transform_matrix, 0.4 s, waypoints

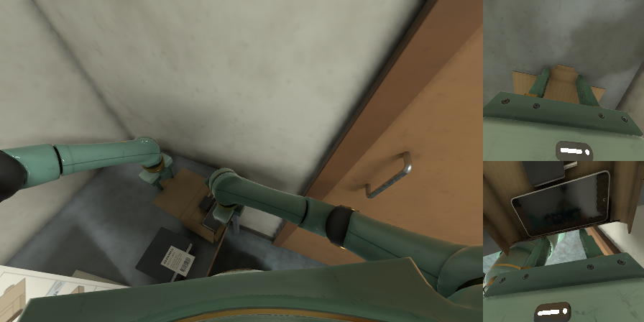R 327 10 832, -1 -1 -100, 84 -54 0, 59. L 493 266 813, 4 6 -100, 84 -54 0, 51. Base. Head -5 54. Camera 117 -6 1433, 59 -5 -81, -9 -100 0
right matrix: 0.542 0.840 -0.006 0.327 0.840 -0.542 -0.008 0.010 -0.010 -0.001 -1.000 0.832; gripper: 0.059
left matrix: 0.542 0.840 0.040 0.493 0.837 -0.543 0.064 0.266 0.075 -0.001 -0.997 0.813; gripper: 0.051
base: 0.000 0.000 0.000
head: -0.091 0.940

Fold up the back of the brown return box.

right matrix: 0.536 0.839 0.091 0.316 0.828 -0.544 0.137 -0.006 0.165 0.002 -0.986 0.856
left matrix: 0.543 0.839 0.036 0.492 0.837 -0.544 0.057 0.264 0.067 -0.001 -0.998 0.813; gripper: 0.041
